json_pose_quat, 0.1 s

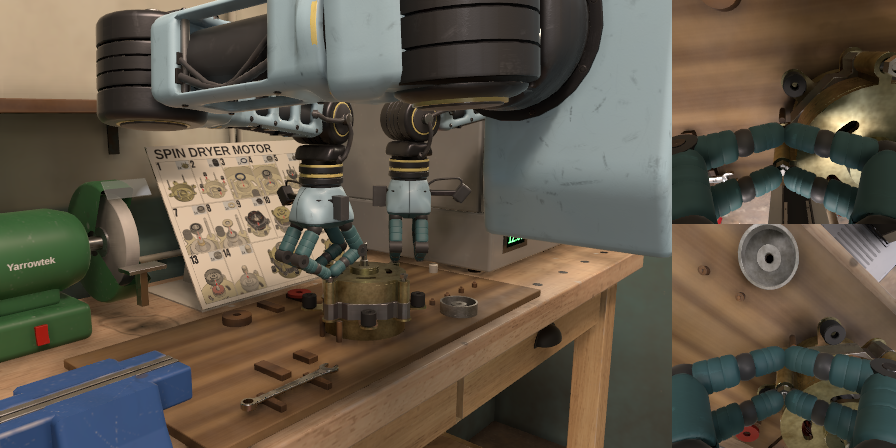R 388 -155 92, 1 -1 -100, -62 79 -1, 0, tips 19 -6 109, 19 7 109, -19 8 109, -19 -8 109. L 422 -3 92, 0 0 -100, -11 -99 0, 0, tips 19 7 108, 19 -7 108, -19 -9 109, -19 8 108. Base. Camera -134 573 318, 67 -72 -18, -74 -68 0
{"right": {"position": [0.388, -0.155, 0.092], "rotation": [0.003, -0.327, 0.945, -0.004], "gripper": 0.000, "thumb": [0.019, -0.006, 0.109], "index": [0.019, 0.007, 0.109], "middle": [-0.019, 0.008, 0.109], "ring": [-0.019, -0.008, 0.109]}, "left": {"position": [0.422, -0.003, 0.092], "rotation": [0.002, -0.998, 0.056, 0.001], "gripper": 0.000, "thumb": [0.019, 0.007, 0.108], "index": [0.019, -0.007, 0.108], "middle": [-0.019, -0.009, 0.109], "ring": [-0.019, 0.008, 0.108]}, "base": [0.000, 0.000, 0.000]}

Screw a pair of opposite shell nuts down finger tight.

{"right": {"position": [0.384, -0.148, 0.090], "rotation": [0.002, -0.154, 0.988, -0.004], "thumb": [0.019, -0.004, 0.108], "index": [0.019, 0.006, 0.107], "middle": [-0.019, 0.005, 0.107], "ring": [-0.019, -0.005, 0.107]}, "left": {"position": [0.421, -0.010, 0.092], "rotation": [-0.001, -0.973, 0.233, -0.002], "thumb": [0.019, 0.006, 0.107], "index": [0.019, -0.006, 0.108], "middle": [-0.019, -0.006, 0.107], "ring": [-0.019, 0.006, 0.107]}}
